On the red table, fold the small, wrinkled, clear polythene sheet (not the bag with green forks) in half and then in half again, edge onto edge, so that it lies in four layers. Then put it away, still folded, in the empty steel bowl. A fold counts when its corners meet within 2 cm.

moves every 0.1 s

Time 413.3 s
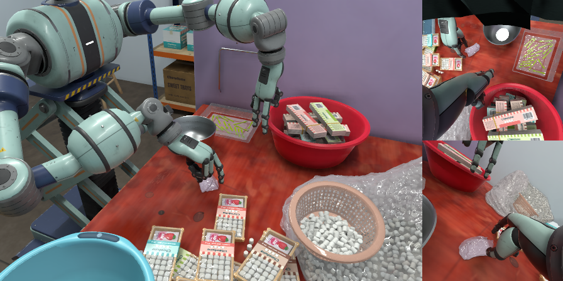C534 R495636410511599496594488468012t515537625i521593626m506535574r490532570e401605368 L549598445567567532556426536000t555397575i527356597m505459564r482355597e489552505

R501507500
R501506500
R500505500
R499504501
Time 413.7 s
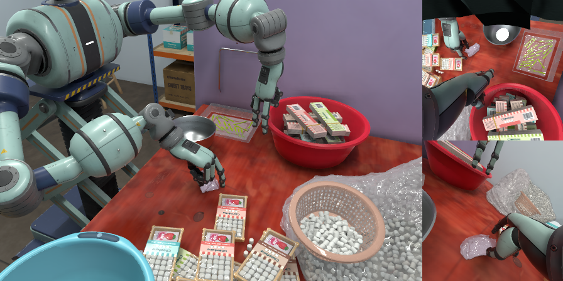C534 R496640410511599496594488468012t515537625i521593626m506535574r490532570e401606369 L549598445567567532556426536000t555397575i527356597m505459564r482355597e489552505

R499503501
hold
R499501500
hold
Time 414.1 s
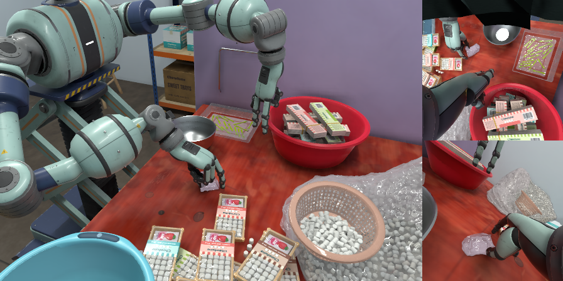C534 R496641410511599496594488468012t515537625i521593626m506535574r490532570e400606369 L549598445567567532556426536000t555397575i527356597m505459564r482355597e489552505

R499501500
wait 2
Rt500499499
R499500501500500499500
R498500501498500495500t501500498
R497499501497500491500t500500501
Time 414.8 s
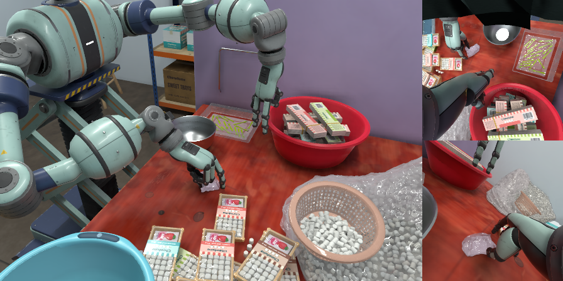C534 R496641410514599495594485468012t515537623i521593626m506535574r490532570e399607369 L549598445567567532556426536000t555397575i527356597m505459564r482355597e489552505

R497499502496500489500
R497499501496500489500
R497500501496500489500
R497500501497500489500t500498500e493505501
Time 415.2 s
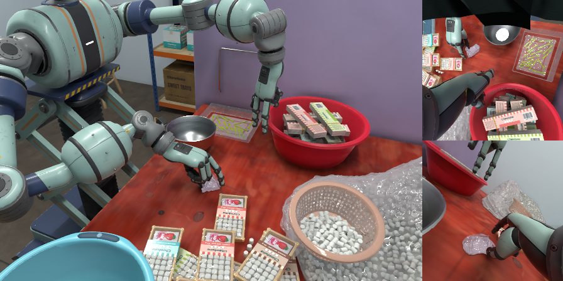C534 R496640410530595490590468470011t515538624i521593626m506535574r490532570e394610369 L549598445567567532556426536000t555397575i527356597m505459564r482355597e489552505

R497500501498500493500t500499499
Rt501499499
Rt500499500
hold
hold
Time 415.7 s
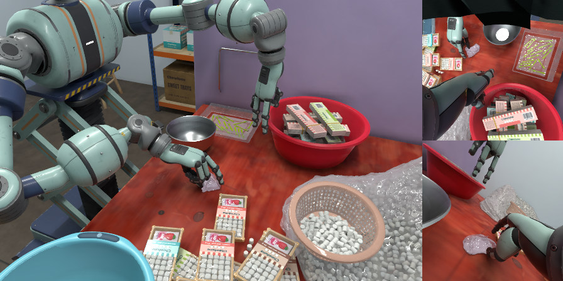C534 R496640410536593488588462470012t515537624i521593626m506535574r490532570e392611368 L549598445567567532556426536000t555397575i527356597m505459564r482355597e489552505

Rt500499501
R500500500
hold
Rt499500500
R499500500t500501499
Rt500502499
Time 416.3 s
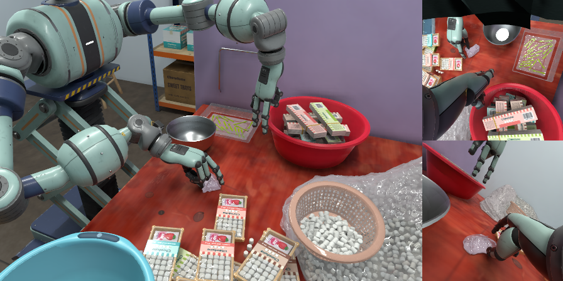C534 R496641410536593488588463470010t515539623i521593626m506535574r490532570e392611368 L549598445567567532556426536000t555397575i527356597m505459564r482355597e489552505

Rt500499500
Rt500498501
Ri501495500
Rt500498501i501483500
Rt500497501i502489502
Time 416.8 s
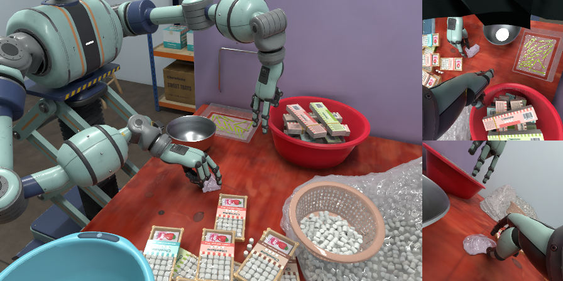C534 R496641410536593488588462470007t515538624i521586626m506535574r490532570e392611368 L549598445567567532556426536000t555397575i527356597m505459564r482355597e489552505

Rt500498500i501491501
Rt500499500i500491501
Rt501500499i500488500
Rt500499500i499489499
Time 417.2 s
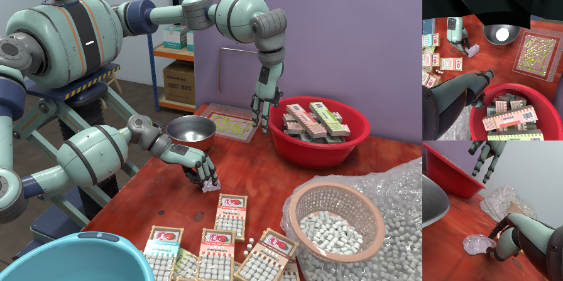C534 R496641410536593488588463470000t516538623i522570628m506535574r490532570e392611368 L549598445567567532556426536000t555397575i527356597m505459564r482355597e489552505

Rt500499501i499487498
Ri499489498
Rt499498502
Rt499497501
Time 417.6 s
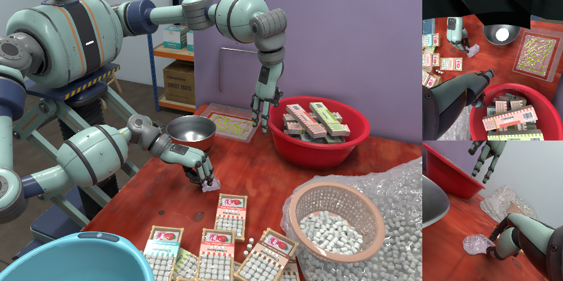C534 R496640410536593488588462470000t515538624i521558625m506535574r490532570e392611368 L549598445567567532556426536000t555397575i527356597m505459564r482355597e489552505

Rt498495501
Rt498493501
R499500500500500501500t498492501
R500501500502500506500
R501501500503500510500t499493501
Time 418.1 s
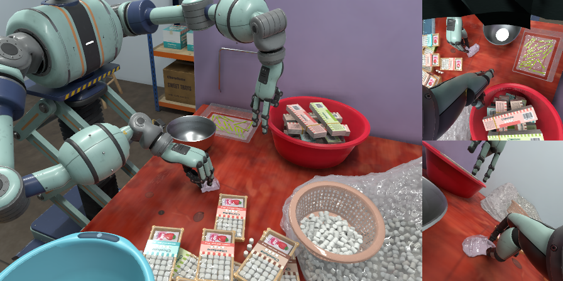C534 R496640409531595490590468469000t514536624i521557625m506535574r490532570e393610368 L549598445567567532556426536000t555397575i527356597m505459564r482355597e489552505

R502502500504500512500t500494501
R502502500505500513500t501496501
R501502500505500514500t502498501
R501502500504500513500t503499501
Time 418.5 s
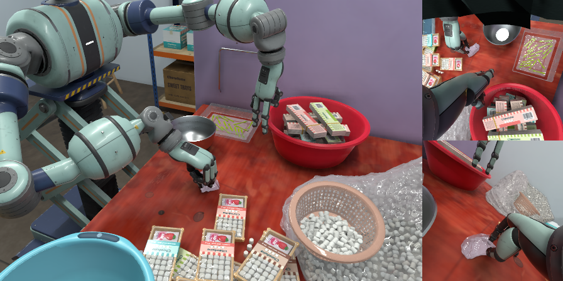C534 R496641409512599496594487468000t515536624i521557625m506535574r490532570e399607368 L549598445567567532556426536000t555397575i527356597m505459564r482355597e489552505

R501502501503500510500t503500501
R500502501503500508500t502500501
R500502501503500507500t502500501
R500502501503500506500t501499501
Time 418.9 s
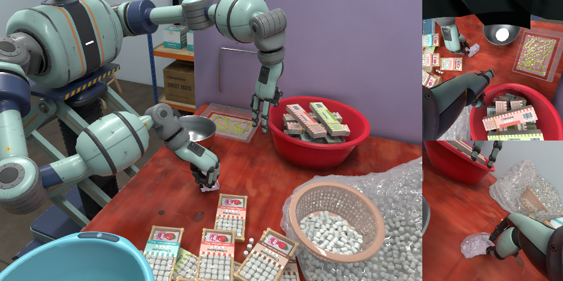C534 R497641409501600500595499468000t516538625i521557625m506535574r490532570e404605369 L549598445567567532556426536000t555397575i527356597m505459564r482355597e489552505

Rt500497501
Rt499495501
R499501501t499494500
Rt498493500
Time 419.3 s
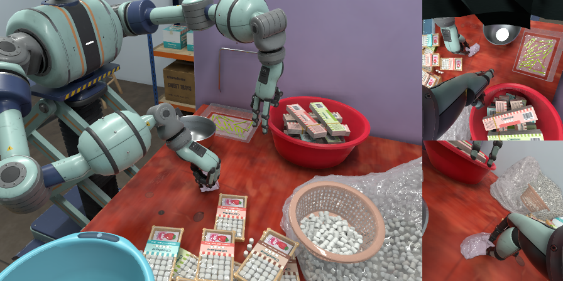C534 R497641409499600501595501468000t515536625i521557625m506535574r490532570e405604370 L549598445567567532556426536000t555397575i527356597m505459564r482355597e489552505

hold
Rt499498500
Rt500502500
Rt501505499
R499501500500499501500t502508499
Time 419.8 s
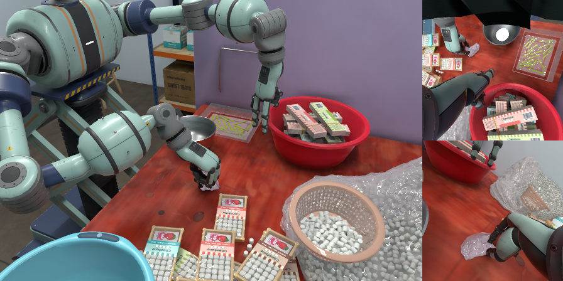C534 R497641409499600501595502468000t515536624i521556625m506535574r490532570e405605370 L549598445567567532556426536000t555397575i527356597m505459564r482355597e489552505

Rt502508499
R499502501500500501500t501501500
Rt500497501
Rt499496501
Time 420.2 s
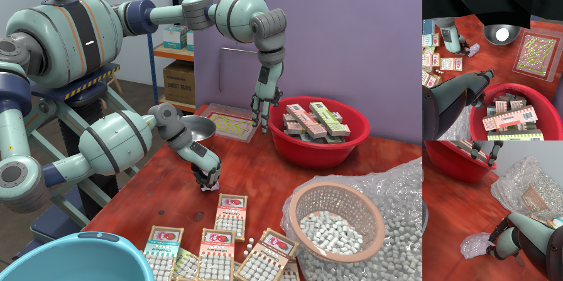C534 R497641409498600501595502468000t516539624i521556625m506535574r490532570e405604370 L549598445567567532556426536000t555397575i527356597m505459564r482355597e489552505

Ri500501501
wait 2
Ri500505500
Ri499507500
Ri499507500
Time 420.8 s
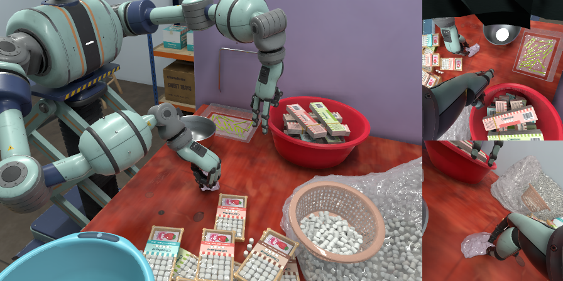C534 R497641409498600501595503468000t515538624i520559625m506535574r490532570e405604370 L549598445567567532556426536000t555397575i527356597m505459564r482355597e489552505

Rt500498500i500508500
Rt500497500i501510501
Rt500496500i501509501
R499501500t500495501i501508502
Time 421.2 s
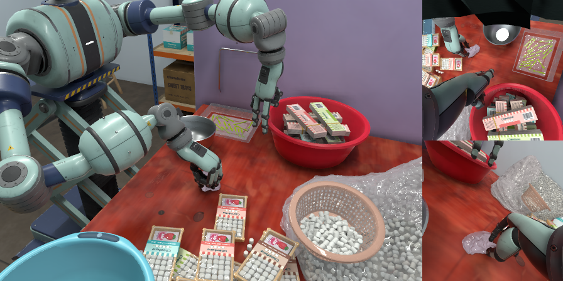C534 R497641409498600501595503468000t515535624i521566625m506535574r490532570e405604370 L549598445567567532556426536000t555397575i527356597m505459564r482355597e489552505

Rt500499501i501512502
Rt500502500i501515501
Ri500515501
hold
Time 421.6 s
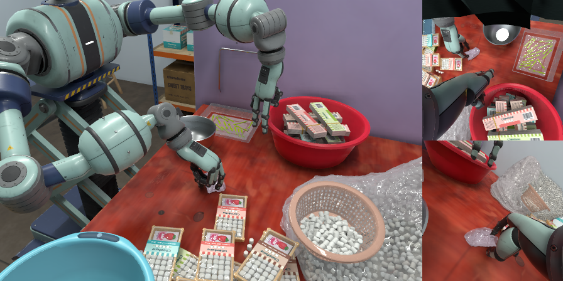C534 R497641409498600501595502468006t515536625i521579626m506535574r490532570e405604370 L549598445567567532556426536000t555397575i527356597m505459564r482355597e489552505

Ri499501501
Ri499498500
hold
R496503502
R494502504501500502500
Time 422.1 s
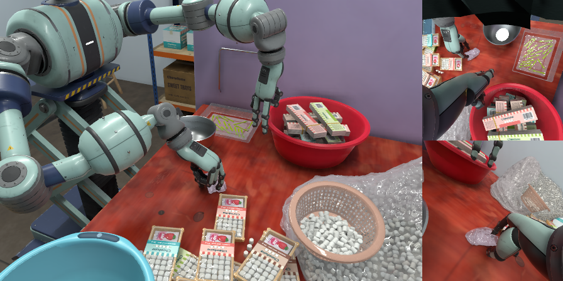C534 R497641410498600501595502468006t515536624i520579626m506535574r490532570e405604370 L549598445567567532556426536000t555397575i527356597m505459564r482355597e489552505

R493502505501500503500
R493502505
R493502505501500503500
R493502505
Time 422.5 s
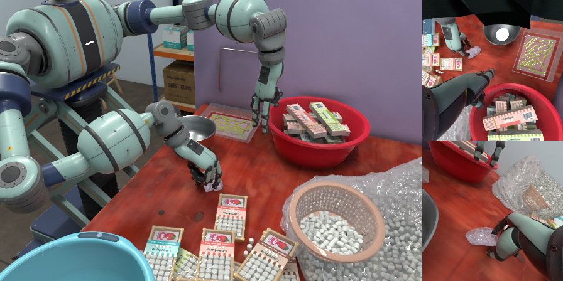C534 R494641411496600501595504468006t515536624i520580626m506535574r490532570e405604370 L549598445567567532556426536000t555397575i527356597m505459564r482355597e489552505

R493502505501500503500
R493502505
R495502504500500502500
hold
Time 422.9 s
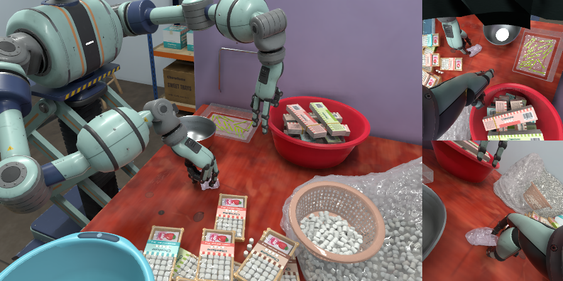C534 R492641413494600502594506468006t515536624i520579626m506535574r490532570e405605370 L549598445567567532556426536000t555397575i527356597m505459564r482355597e489552505

R498502501
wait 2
R498500501
R498498501
R499496501
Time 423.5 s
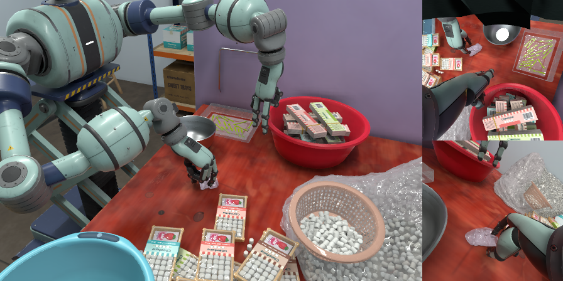C534 R492640413493600502594507468005t515536624i520578626m506535574r490532570e405604370 L549598445567567532556426536000t555397575i527356597m505459564r482355597e489552505

R499494501
R499491500
R499488500e507493500
R499486500
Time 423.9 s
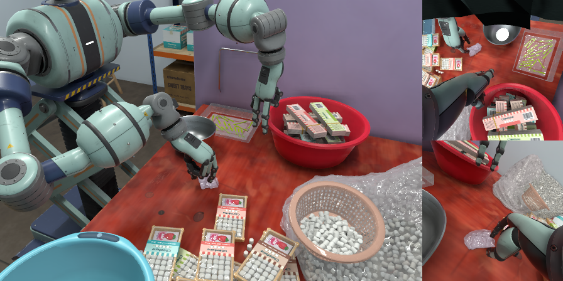C534 R492637413493600502594507468005t515536624i520578626m506535574r490532570e406602369 L549598445567567532556426536000t555397575i527356597m505459564r482355597e489552505

R499486500
R498485495499504497500
R497485491498507494500
R498490493498505495500
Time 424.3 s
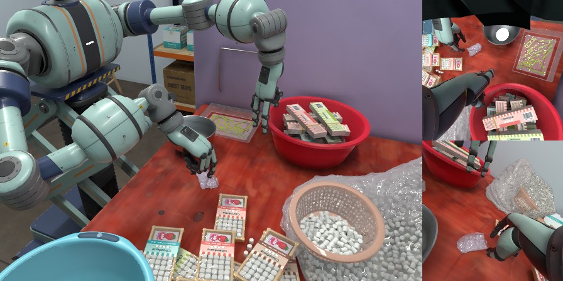C534 R492631411497600501593503463005t515536624i520578626m506535574r490532570e405600368 L549598445567567532556426536000t555397575i527356597m505459564r482355597e489552505

hold
R499499501
R499499501
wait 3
R499499501
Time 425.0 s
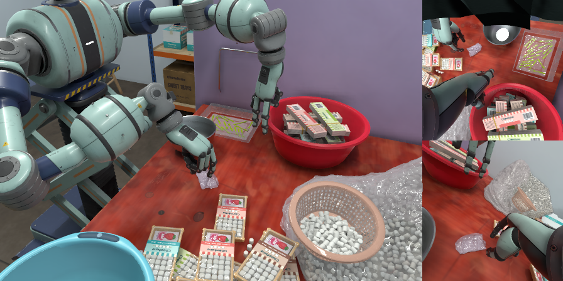C534 R492630410499600500592501462005t515536624i520578626m506535574r490532570e405600368 L549598445567567532556426536000t555397575i527356597m505459564r482355597e489552505

hold
hold
Rt500495500i501489500m500503510
Ri502486499
Ri502484497m500504510
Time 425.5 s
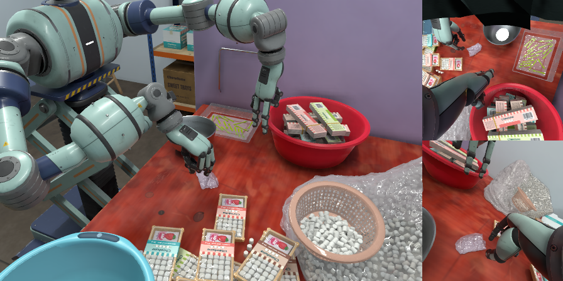C534 R492630410499600500592501462005t515532624i522566626m506537583r490532570e405600368 L549598445567567532556426536000t555397575i527356597m505459564r482355597e489552505

Ri500484495m500505510
Ri499485494m500506510
Ri498486493m500505509
Ri498486492m499503507
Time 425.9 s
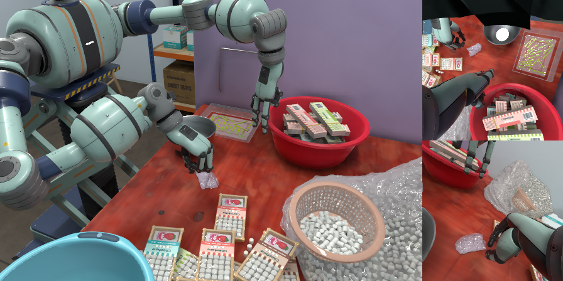C534 R492630410499600500592501462000t515531624i520547618m506544595r490532570e405600368 L549598445567567532556426536000t555397575i527356597m505459564r482355597e489552505

Ri499487491m499501506
Ri500490492m500501505
Ri501493494m500501505
Ri499495494m500501505
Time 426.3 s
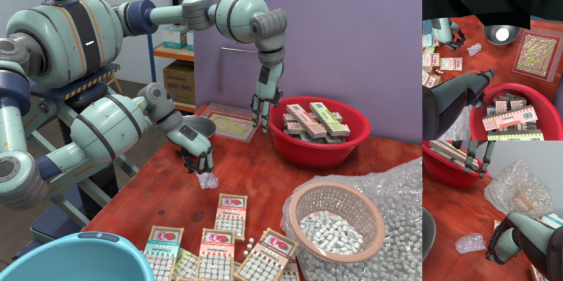C534 R492630410499600500592501462000t515529625i520537610m505545603r490532570e405600368 L549598445567567532556426536000t555397575i527356597m505459564r482355597e489552505

Ri499496494m500501505
R499499501i499496494m500501505
R499499502500501500500i500496494m500501505
R500500504500502500500i500496494m500502505
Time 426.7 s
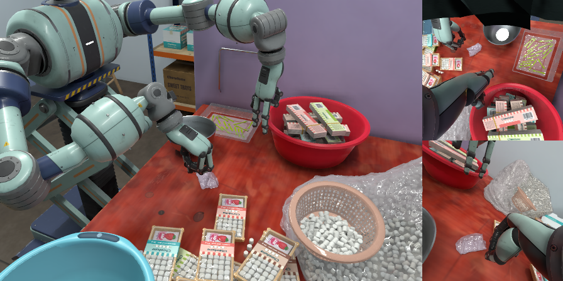C534 R492630410499600500592501461000t514528625i520535606m505546610r490532570e405600368 L549598445567567532556426536000t555397575i527356597m505459564r482355597e489552505

R500500505500503499500i500496494m500502505
R501500505500503499500i499496494m500502505
R500500504500502500500i499496494m499503505
R500500504500502500500i500496494m499503504
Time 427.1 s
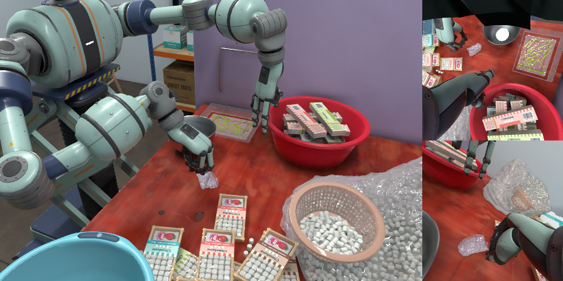C534 R492631412499600500590501457000t514528625i519534603m505550617r490532570e407601369 L549598445567567532556426536000t555397575i527356597m505459564r482355597e489552505

R501500505500502500500i500496494m500503504
R501500505499502500500i500496493m500503504
R500500504499503499500m500503504
R500500504500503499500i500497493m500503504
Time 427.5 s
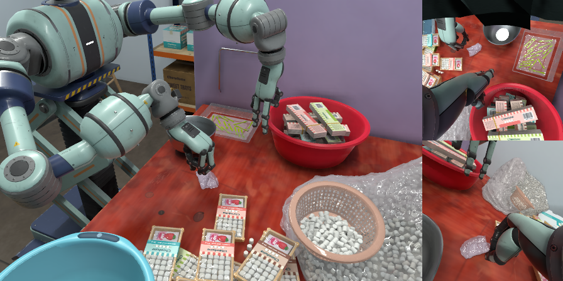C534 R493631414500600500589500454001t514528625i520533600m504553621r490532570e410602371 L549598445567567532556426536000t555397575i527356597m505459564r482355597e489552505

R500500505500502500500m500503504
R500500505500502500500i500497493
R500500504500502499500i499496493
R501500504500502499500i499497493m500501500
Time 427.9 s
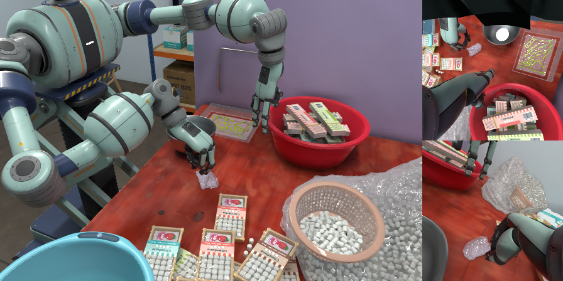C534 R494631415501600500587499451002t514528625i519533596m504557625r490532570e411603372 L549598445567567532556426536000t555397575i527356597m505459564r482355597e489552505

R501500505500503500500i500497493
R500500505500503500500i500497493
R500500505i500497493
R500500504499502499500i500497493
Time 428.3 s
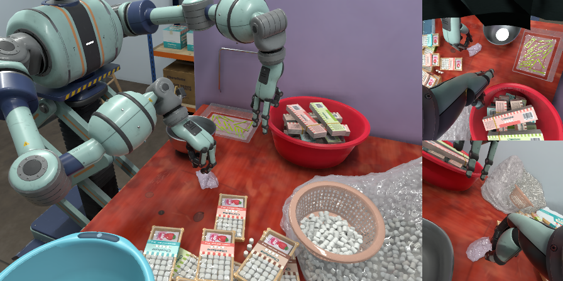C534 R494632417501600500586499449002t514528625i520533592m504557625r490532570e413603374 L549598445567567532556426536000t555397575i527356597m505459564r482355597e489552505

R501500504499503499500i500498493
R500500505500503500500i500498493
Ri500499494
Ri500499494
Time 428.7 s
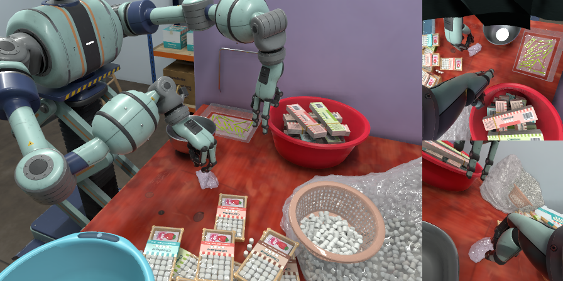C534 R495632419501600499584499446001t514529625i520532585m504557625r490532570e415604375 L549598445567567532556426536000t555397575i527356597m505459564r482355597e489552505

R499499500i500500495
Ri500500495
R499500501i500501495
R499503503500502500500i500501496
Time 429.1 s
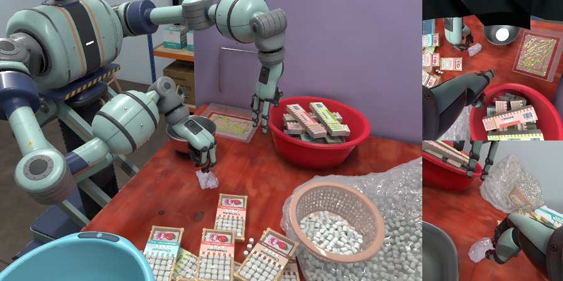C534 R495632418501600499584499446000t515531624i520532578m504557625r490532570e415604375 L549598445567567532556426536000t555397575i527356597m505459564r482355597e489552505

R498506505500505500500i500502496
R497507505500507500500i500501497
R497507505500507500500
R499506503
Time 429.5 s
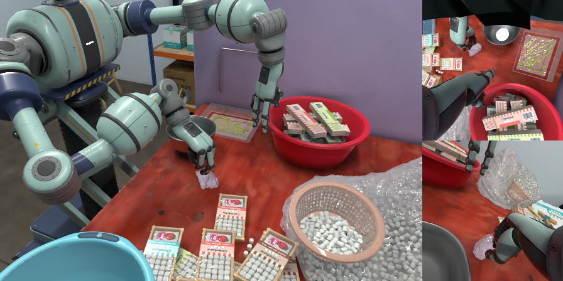C534 R494635420501600499579499438000t515531624i520534574m504557625r490532570e417607378 L549598445567567532556426536000t555397575i527356597m505459564r482355597e489552505

R500506502
R500506500
R501505499
R501504499
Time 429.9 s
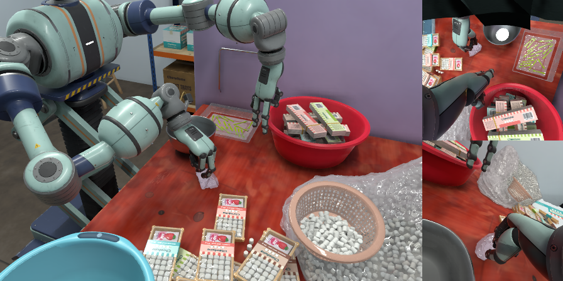C534 R495638420501600499578499438000t515531624i520534574m504557625r490532570e416608378 L549598445567567532556426536000t555397575i527356597m505459564r482355597e489552505

R500504499500501500500
R500504499
R501503499
R500502500
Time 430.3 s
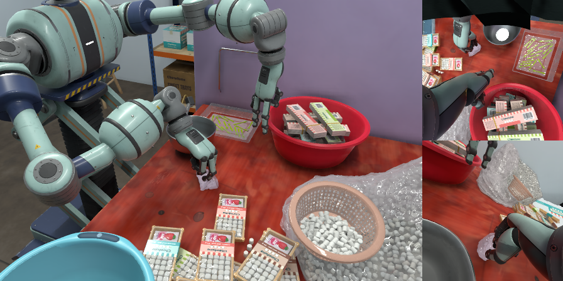C534 R496640419501600499578499437000t515531624i520534574m504557625r490532570e416609379 L549598445567567532556426536000t555397575i527356597m505459564r482355597e489552505

R500502500
R499502500
R499501500
R499501501
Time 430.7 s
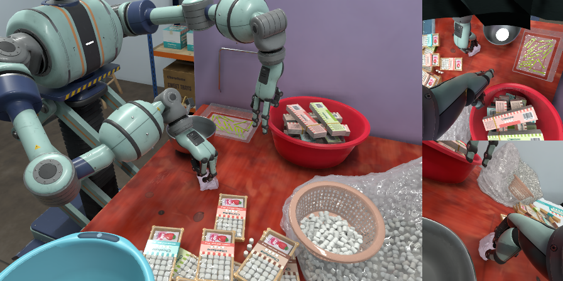C534 R496641419501600499578499437000t515531624i520534574m504557625r490532570e416609379 L549598445567567532556426536000t555397575i527356597m505459564r482355597e489552505

hold
hold
hold
R499501500
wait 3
R499502500
hold
hold
Rt501501500m500508499
hold
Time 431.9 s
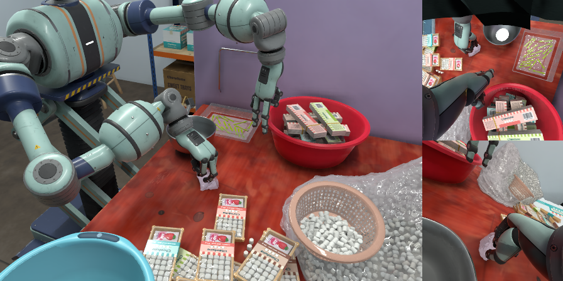C534 R496641419501600500578499437001t515531624i520534574m504561624r490532570e416609379 L549598445567567532556426536000t555397575i527356597m505459564r482355597e489552505

Rm500509500
Rt502500501m500511501
Rt502498501
Rt502498501
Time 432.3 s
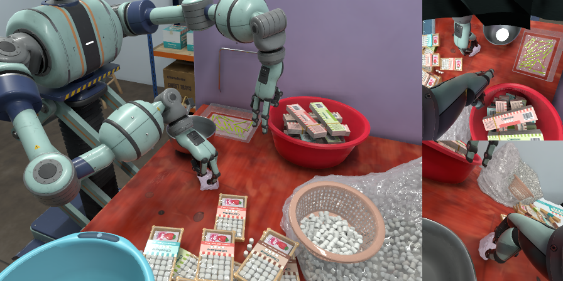C534 R496641419501600500578499437007t515531625i520534574m504573625r490532570e416609379 L549598445567567532556426536000t555397575i527356597m505459564r482355597e489552505

Rt501496501
Rt501496501
Rt501495501
Rt500495501
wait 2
R498503501500500501500
Rt499496500
hold
